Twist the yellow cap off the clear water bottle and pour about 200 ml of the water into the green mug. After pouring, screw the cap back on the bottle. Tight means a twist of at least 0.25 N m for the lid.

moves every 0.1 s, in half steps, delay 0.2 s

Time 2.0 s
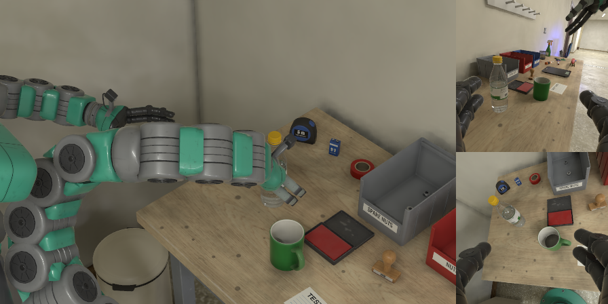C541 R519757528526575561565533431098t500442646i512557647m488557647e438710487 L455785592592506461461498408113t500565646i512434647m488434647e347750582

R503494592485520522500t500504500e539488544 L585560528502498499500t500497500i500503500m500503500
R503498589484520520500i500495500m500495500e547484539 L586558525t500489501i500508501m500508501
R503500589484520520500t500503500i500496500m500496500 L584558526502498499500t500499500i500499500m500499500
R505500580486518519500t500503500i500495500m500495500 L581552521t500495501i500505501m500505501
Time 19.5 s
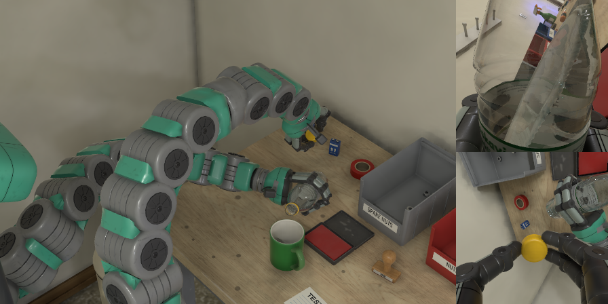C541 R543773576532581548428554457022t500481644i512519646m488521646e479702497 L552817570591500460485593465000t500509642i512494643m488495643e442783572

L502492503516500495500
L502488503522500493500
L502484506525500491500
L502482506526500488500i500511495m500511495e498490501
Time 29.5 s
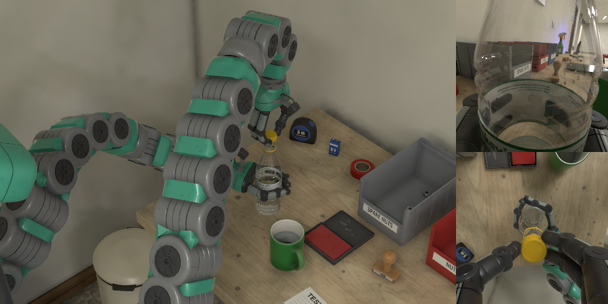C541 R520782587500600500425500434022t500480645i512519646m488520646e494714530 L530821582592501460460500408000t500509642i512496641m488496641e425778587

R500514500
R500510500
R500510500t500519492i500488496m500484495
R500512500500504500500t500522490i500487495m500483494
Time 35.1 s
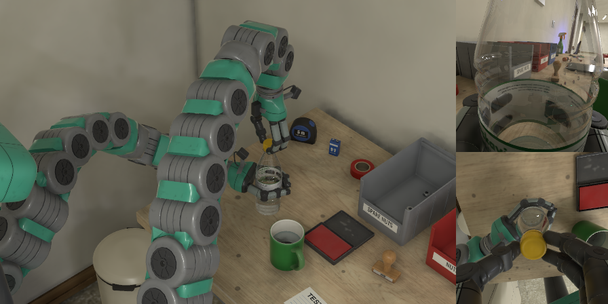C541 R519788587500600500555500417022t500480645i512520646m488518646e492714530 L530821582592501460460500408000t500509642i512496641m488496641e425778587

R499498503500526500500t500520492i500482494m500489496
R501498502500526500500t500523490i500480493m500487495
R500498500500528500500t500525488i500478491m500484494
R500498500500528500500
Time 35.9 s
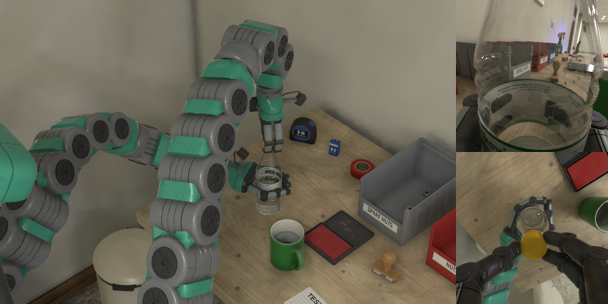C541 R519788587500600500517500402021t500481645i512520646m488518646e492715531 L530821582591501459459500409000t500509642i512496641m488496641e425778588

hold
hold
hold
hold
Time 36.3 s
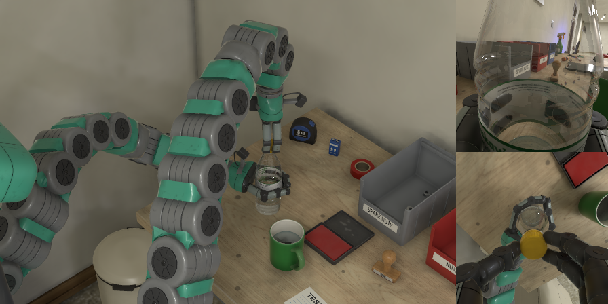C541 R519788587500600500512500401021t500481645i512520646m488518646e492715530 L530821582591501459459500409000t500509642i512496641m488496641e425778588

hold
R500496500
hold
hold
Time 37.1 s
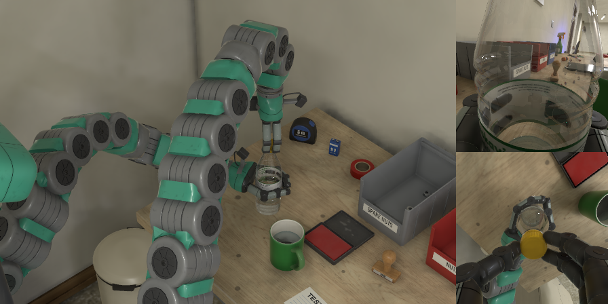C541 R519788587500600500510500400021t500481645i512520646m488518645e492715530 L530821582591501459459500409000t500509642i512496641m488496641e425778588

R501498502500522500500
R501498502500520500500
R500498500500514500500
Ri500477490m500486494
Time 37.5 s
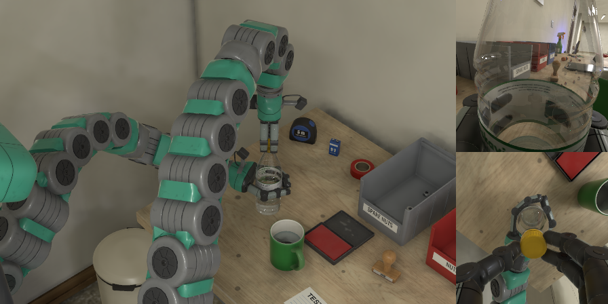C541 R519788587500600500495500400021t500481645i512520646m488517645e492715531 L530821582591501459459500409000t500509642i512496641m488496641e425778588

hold
hold
L500500500500500500500
hold
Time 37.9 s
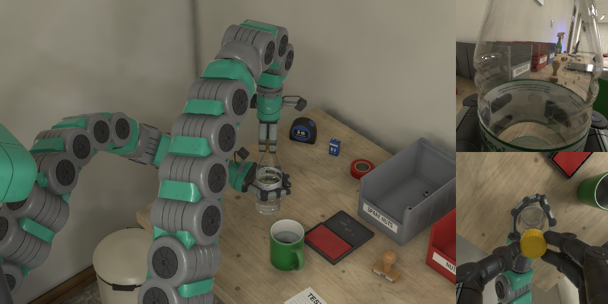C541 R519788587500600500490500400021t500481645i512520646m488517645e492715531 L530821582591501459459500409000t500509642i512496641m488497641e425778588

L500500500
hold
hold
R500498500
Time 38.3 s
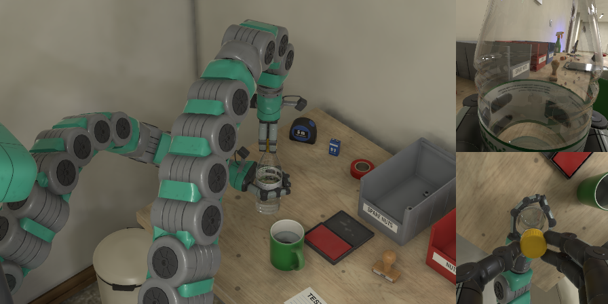C541 R519788587500600500490500400021t500481644i512521646m488517645e492715531 L530821582591502458458500409000t500509642i512496641m488497641e426777588

Ri500476490m500487496 L500498500500500500500
hold
L500500500
hold
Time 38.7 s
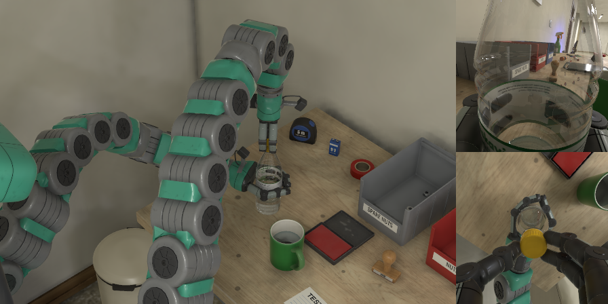C541 R519787587500600500490500401021t500481644i512521646m488517645e492715531 L530820582590502457457500410000t500509642i512496641m488497641e426778588

Rt500522490i500478491m500488496 L500502500t500483492i500507498m500508498
Rt500510496i500490496m500495498 Lt500492497i500503499m500503499
Rt500499500i500500501m500501500 Lt500501500i500499500m500500499
Ri500501500 Lm500499500
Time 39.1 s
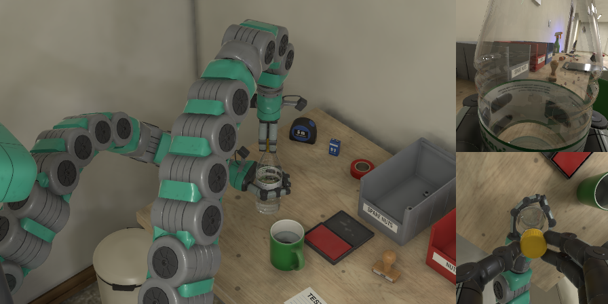C541 R519787587500600499490499401021t500481644i512521646m488517646e492715531 L530820582590501457457500410000t500509642i512496641m488496641e426778588

Rt500499500i500501500m500501500 Lt500500499i500499500m500499500
Rt500499500i500502500m500502500 Lt500499499i500499500m500498500
Rt500497500i500503500m500504500 Lt500500499i500497500m500497500
Rt500489500i500510499m500512500 Lt500510501i500485503m500485503
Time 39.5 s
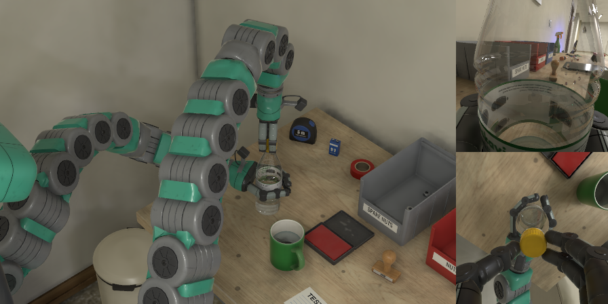C541 R519787587500600500489500401025t500479645i512523647m488519646e492715531 L530821582590502457457500410002t500514643i512494642m488494642e426778588

Rt500484500i500514499m500516500 Lt500520502i500474504m500474504
Rt500481501i500517500m500519501 Lt500528501i500468503m500468503
Rt500487500i500512500m500514500 Lt500523501i500475502m500474502
Rm500509500 Lt500518501i500481501m500481501
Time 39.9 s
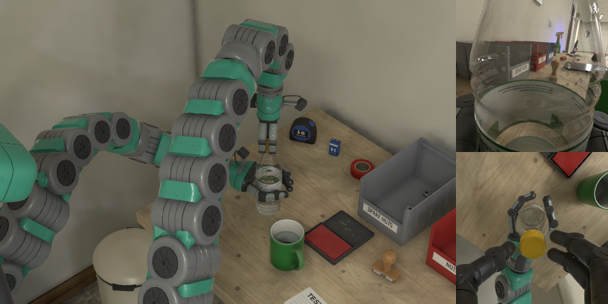C541 R519787587500600500489500401043t500469645i512531646m488528646e492715531 L530821582591501458458500409024t500523644i512481645m488481644e426778588

Rt500497500 Lt500515501i500484501m500484501
Lt500516500i500483500m500484500
Lt500515500i500484500m500484500
Lt500512500
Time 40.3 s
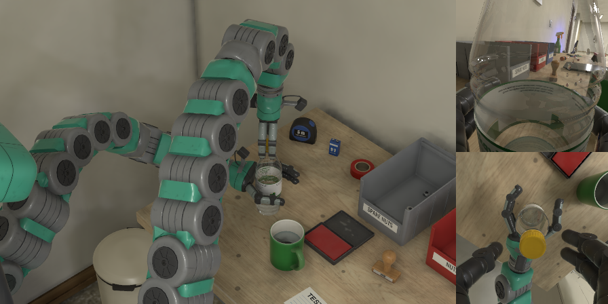C541 R519787587500600500489500401069t500457645i512542647m488542646e492715531 L530821582591501458458500409078t500549646i512453647m488453647e426778588

hold
hold
Lt500499500
Lt500499500
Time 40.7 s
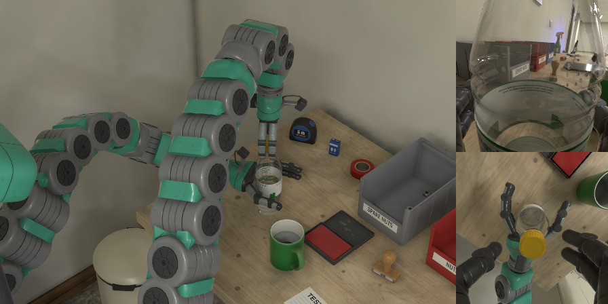C541 R519787587500600500489500401070t500456646i512543647m488543646e492715531 L530821582591501458458500409110t500565646i512438647m488438647e426778588

Rt500499500i500501500m500501500
R500486500t500495500i500505500m500505500 L497502499499498498500
R500470500 L494506502499496498500
R495456489506500498500 L489506505499496498500
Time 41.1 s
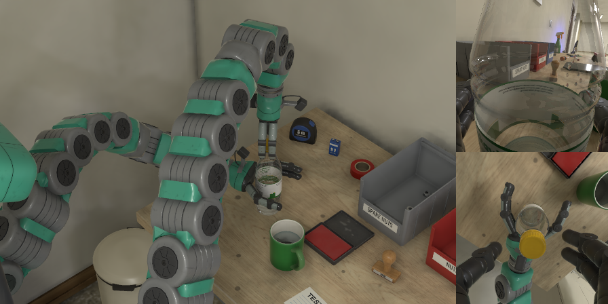C541 R519787587500600500489500401070t500456646i512543647m488543646e492715531 L530821582591501458458500409110t500564646i512438647m488437647e426778588

R490448473513500494500 L484504508
R484454465519500492500 L482500509
R483470463522500490500 L481500508
R481480460521500488500 L478500507
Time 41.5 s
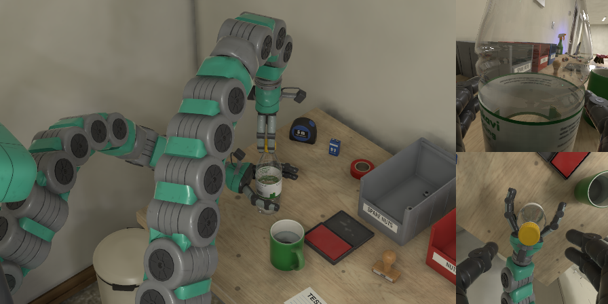C541 R518778584502600505489505401079t500451646i512547647m488547646e489709525 L528822583592500460460500408110t500564646i512438647m488437647e423779589

R479486457523500487500 L473500513
R478488452526500488500 L468498516
R478488448527500487500e440478398 L461498516
R475488447527500487500 L451496520
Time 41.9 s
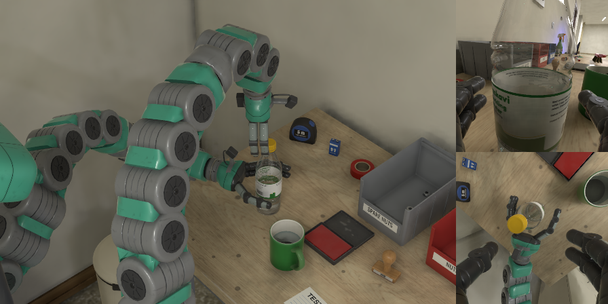C541 R514774577510597523490524403079t500451646i512548647m488547646e475701507 L523822585592500460460500408110t500564646i512438647m488437647e418778591

R476488453526500488500 L444492525
R483490459521502488500 L439486528
R487494470513502491500 L443484526
R491494482508500495500 L446486524
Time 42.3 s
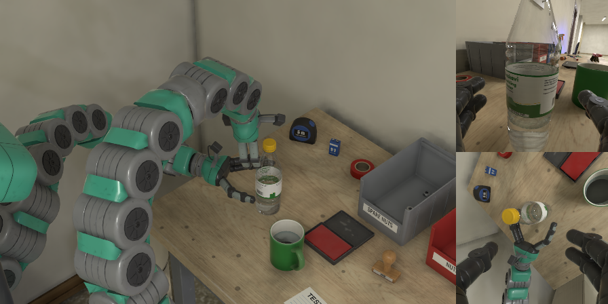C541 R510771566518588543494545411079t500451646i512548647m488548646e463697484 L513821590592500460460500408110t500564646i512438647m488437647e409777594

R497500492503500498500 L457490521
L466492518
L476496511
L484496508
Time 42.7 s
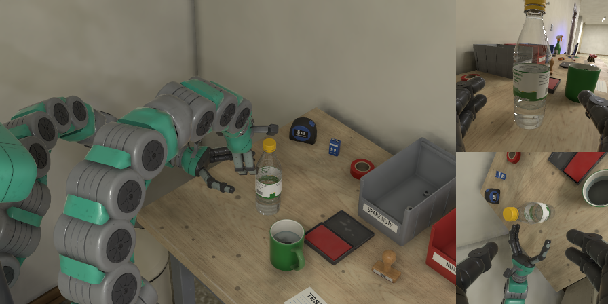C541 R508770562522584550495552415079t500451646i512548647m488548646e458697476 L501817595592500460460500408110t500564646i512438647m488437647e398774597

L492498503
hold
L500500500
hold
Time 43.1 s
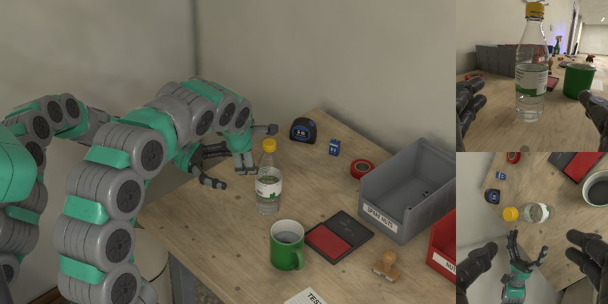C541 R508770562522584550495552415079t500451646i512548647m488548646e458697476 L497817596592500460460500408110t500564646i512438647m488437647e395773598

hold
hold
hold
hold
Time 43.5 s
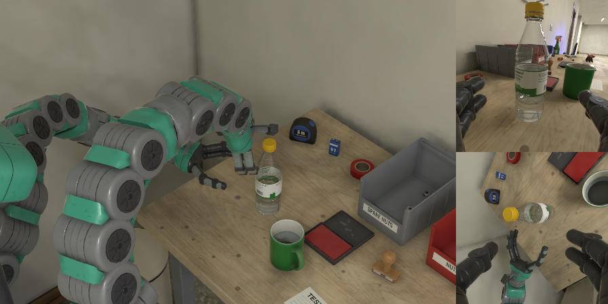C541 R508770562522584549495552415079t500451646i512548647m488548646e458697476 L497817596592500460460500408110t500564646i512438647m488437647e395773598

hold
hold
hold
hold
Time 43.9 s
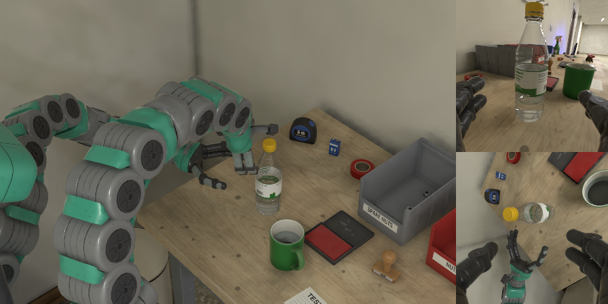C541 R508770562522584549495552415079t500451646i512548647m488548646e458697476 L497817596592500460460500408110t500564646i512438647m488437647e395773598

hold
hold
hold
hold
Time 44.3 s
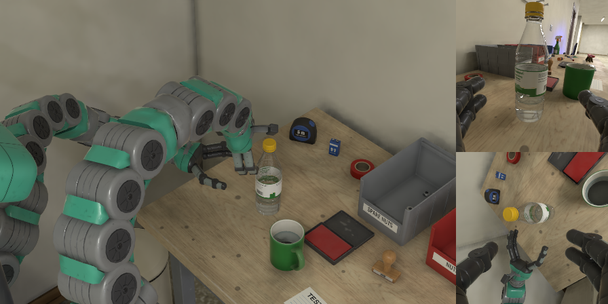C541 R508770562522584549495552415079t500451646i512548647m488548646e458697476 L497817596592500460460500408110t500564646i512438647m488437647e395773598

hold
hold
hold
hold
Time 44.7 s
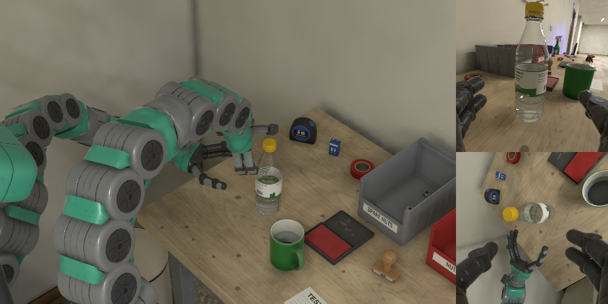C541 R508770562522584549495552415079t500451646i512548647m488548646e458697476 L497817596592500460460500408110t500564646i512438647m488437647e395773598

done
